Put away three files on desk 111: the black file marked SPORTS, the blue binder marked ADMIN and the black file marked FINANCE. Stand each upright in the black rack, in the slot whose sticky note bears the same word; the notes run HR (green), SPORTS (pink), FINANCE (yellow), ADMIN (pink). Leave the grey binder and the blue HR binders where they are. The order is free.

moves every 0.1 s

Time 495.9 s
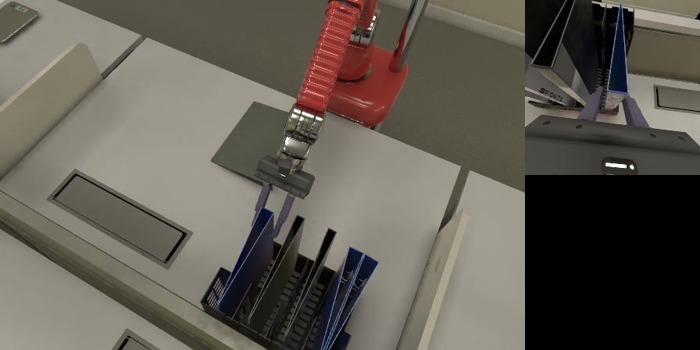C559 R508737354470578445412500548049

R513466524500500500540
R516459529500500500540
R519460534500500499540
R523465540500500499540
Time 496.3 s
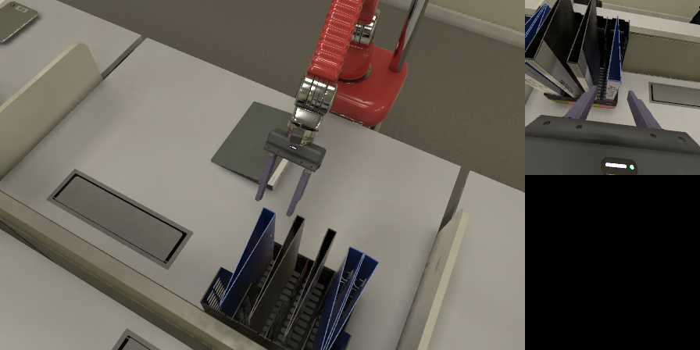C559 R514723365471578444412501547077

R525474545501500500540
R527482548501500500540
R525490544501500500533
R519495535
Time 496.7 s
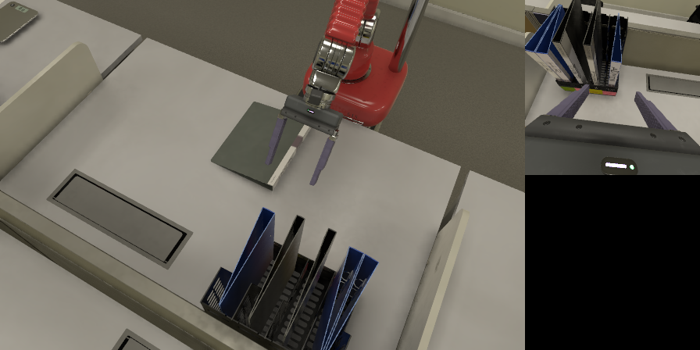C559 R523715383470578444412501548113

R511498521
R505499509
hold
hold
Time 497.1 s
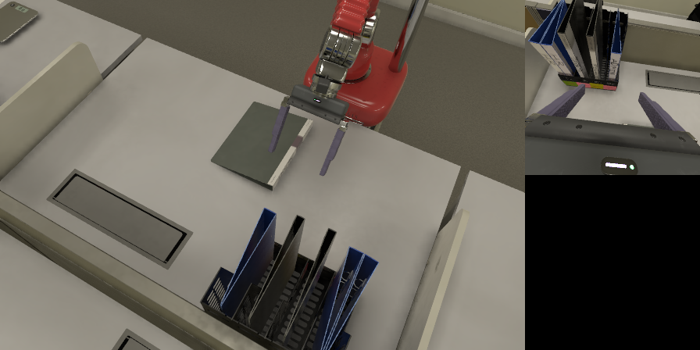C559 R526715389470578445412500548128

hold
hold
hold
hold
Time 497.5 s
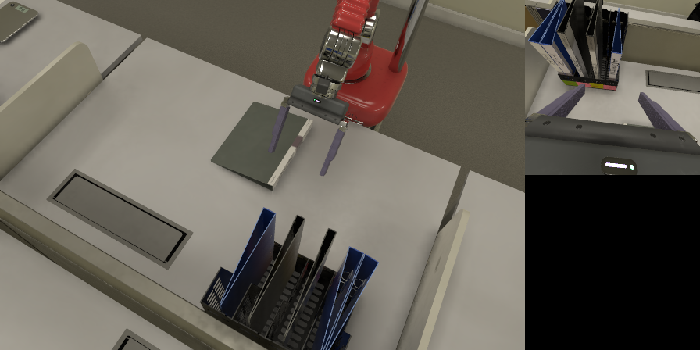C559 R526715389471578445412500548128

hold
hold
hold
hold
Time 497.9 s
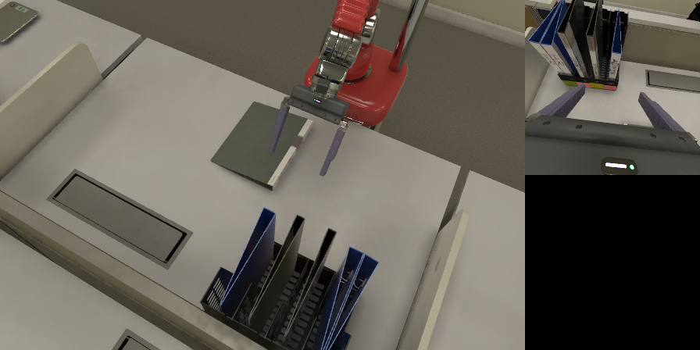C559 R526715389471578445412500548128

done
